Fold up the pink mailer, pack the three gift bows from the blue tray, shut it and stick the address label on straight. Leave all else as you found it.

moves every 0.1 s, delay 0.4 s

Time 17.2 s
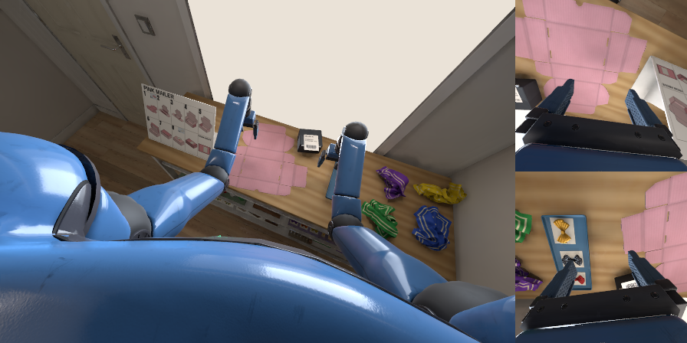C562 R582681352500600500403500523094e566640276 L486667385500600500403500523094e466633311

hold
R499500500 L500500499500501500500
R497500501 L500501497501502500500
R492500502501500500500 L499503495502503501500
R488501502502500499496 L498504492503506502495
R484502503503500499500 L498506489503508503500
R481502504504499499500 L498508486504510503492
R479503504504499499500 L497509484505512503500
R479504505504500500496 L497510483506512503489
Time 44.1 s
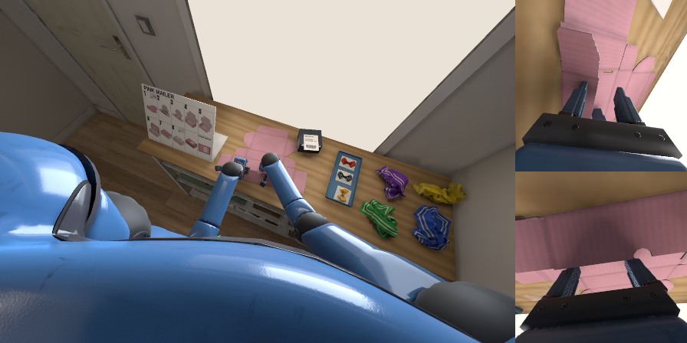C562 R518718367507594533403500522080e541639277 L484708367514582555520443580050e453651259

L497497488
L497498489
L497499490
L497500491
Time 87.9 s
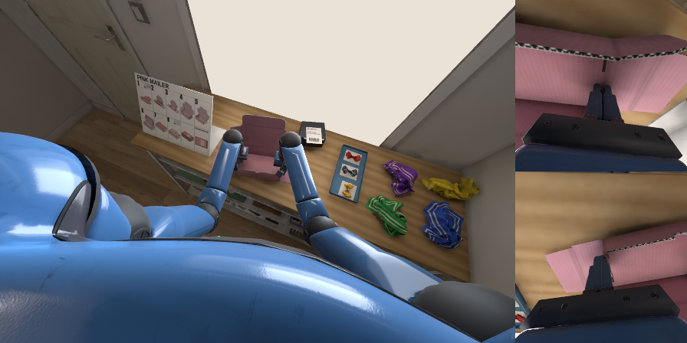C562 R531695352501600500402501520000e548641274 L479704374504598518402500520007e459647285

L501503499
R500500500 L501504499
R502500499500499501500 L501505499
R504501499
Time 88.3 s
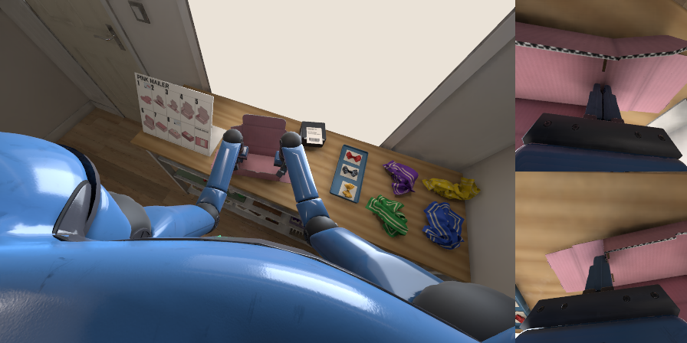C562 R531695352501600500402501520000e548641274 L479704374503598518402500520007e459647286

R507501498500499500500
R509501497500498500500 L501506499
R510501496
R511502495
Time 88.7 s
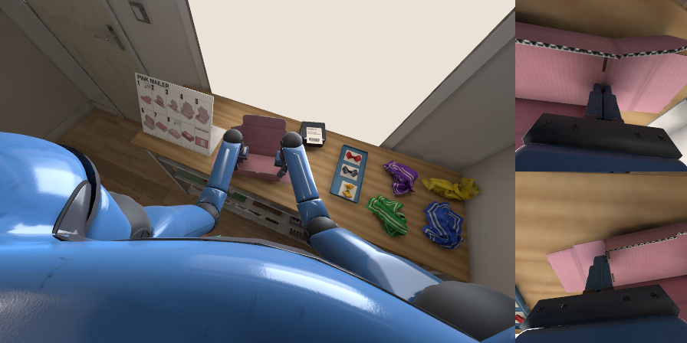C562 R532695352500600500402500520000e549641274 L480704374503598518402500520007e459647286

R512503494
R511503493500499500500
R508502496
R506502499500499500500
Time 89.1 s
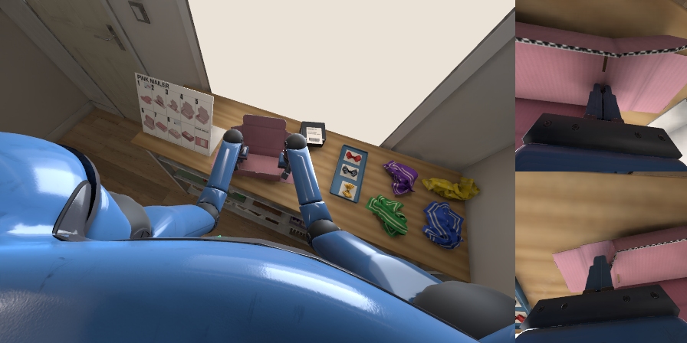C562 R536695350500600500402500518000e551643272 L479704375503598519402499520007e459647286

R504501502500498500500
R503500504500497500500
hold
hold
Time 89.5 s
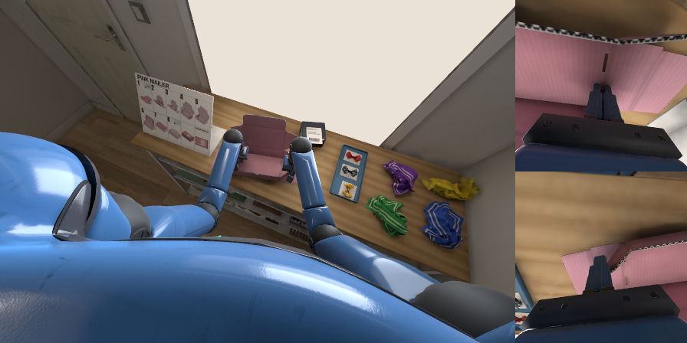C562 R539696348500600501401500517000e552644269 L479704375503598519402499520007e459647286

hold
hold
hold
hold
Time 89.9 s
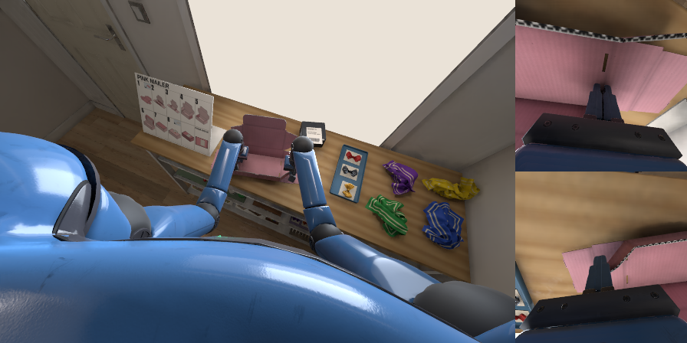C562 R541696348500600501401500514000e552644270 L479704374503598519402499520007e459647286

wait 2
R499500501499499500500
R498499502499497500500
R496498503500496500500
R496498503500495500500
R496499504500495500500
R496500504500495500500
R495500504500494500500
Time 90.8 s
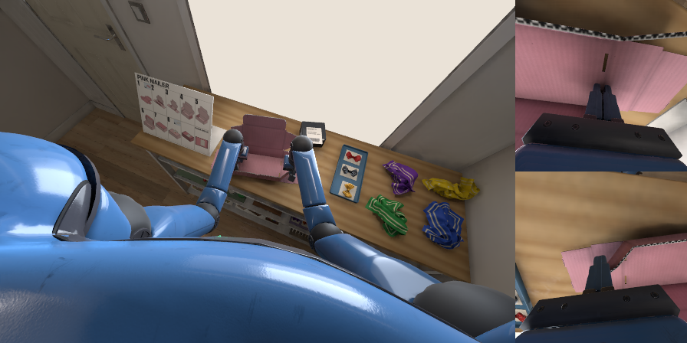C562 R539695349500600500401500510000e552643271 L479704374503598519402499520007e459647286

R495500504500494500500
R496500504500494500500
R496500504500494500500
R495500504500493500500
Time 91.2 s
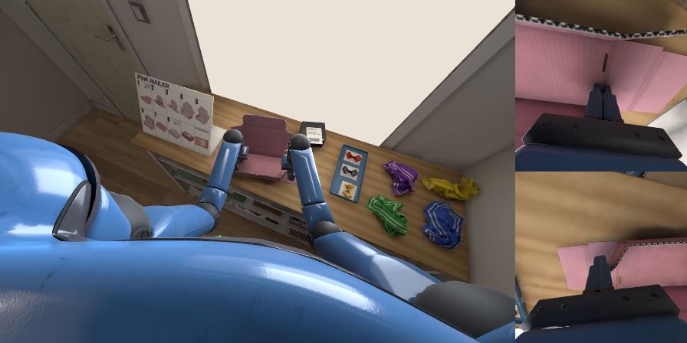C562 R537695350500600500400500502000e551642272 L479704374503598519402499520007e459647286

R495500504500493500500
R495501503500492500500
R495501503500492500500
R495500503500491500500
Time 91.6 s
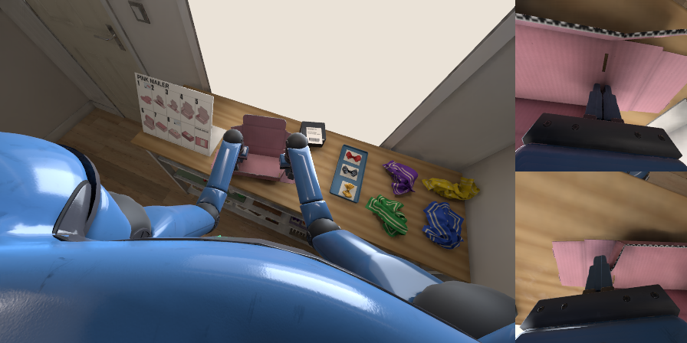C562 R536695351500600500400500494000e550642273 L479704374503598519402499520007e459647286

R494500502500490500500
R494500502499490501500
R495501502499489501500
R495501502500488500500
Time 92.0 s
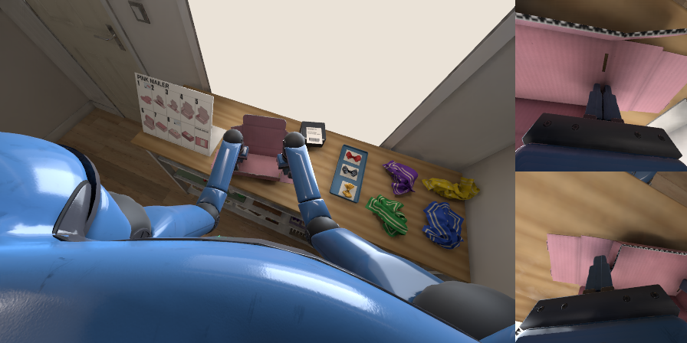C562 R533695353500600501402500480000e549641275 L479704374503598519402499520007e459647286

R495500501500487500500
R495500501500487500500
R495501501500487500500
R495501501500487500500
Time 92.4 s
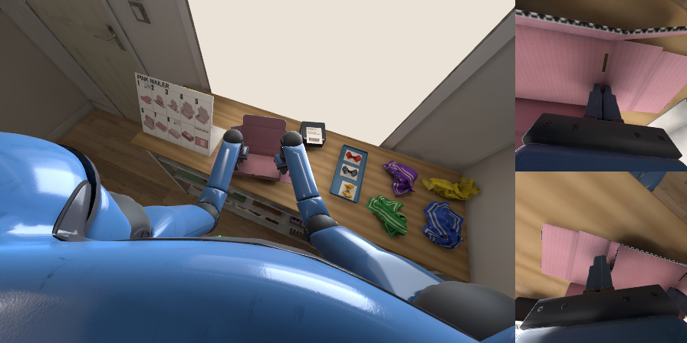C562 R531695353499600500406499465000e549640276 L479704374503598519402499520007e459647286

R495501500500487500500
R495502500500487500500
R496502500500487500500
R496501500500487500500
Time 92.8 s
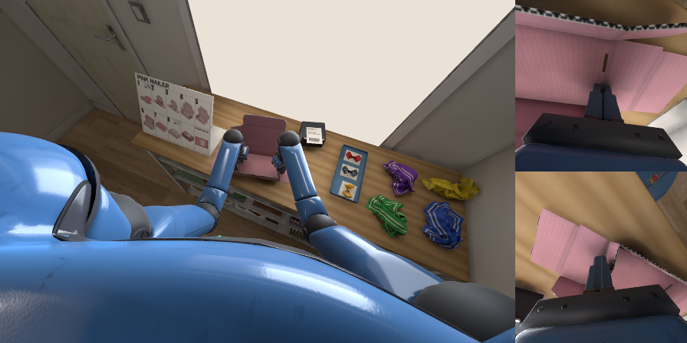C562 R529695353500600500415500447000e548640276 L479704374503598519402499520007e459647286

R496501500500487500500
R495501500500488501500
R495501499499488501500
R495501499500487500500
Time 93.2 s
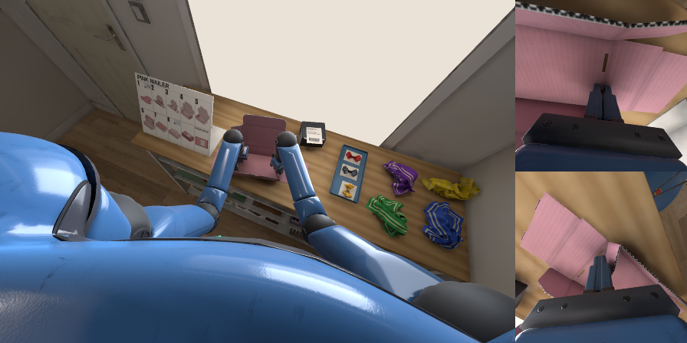C562 R527695353500600500427500431000e547640276 L479704374503598519402499520007e459647286

R495501499500487500500
R495501498500488500500
R496501498500489500500
R497501498500491500500
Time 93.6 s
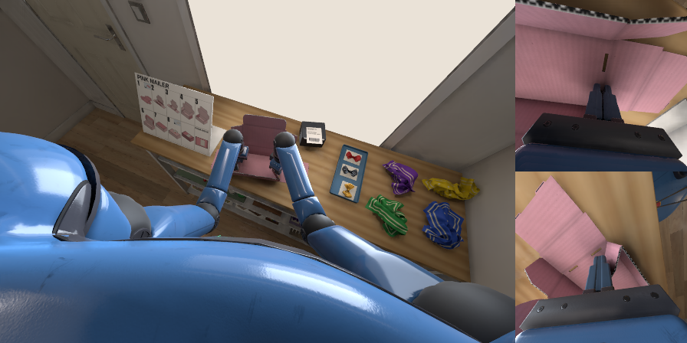C562 R525696352499600500442499419000e546640276 L479704374503598519402499520007e459647286

R498501499500493500500
R499501500500496500500
R499501500499498500500
hold
